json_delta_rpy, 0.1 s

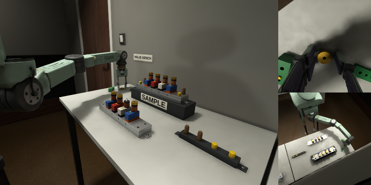R 838 325 869, 0 0 -100, 86 -51 0, 40. Base. Camera 249 -551 1175, 63 71 -32, 75 -66 1

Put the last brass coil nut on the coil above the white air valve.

{"arm": {"grip": 0.11}}
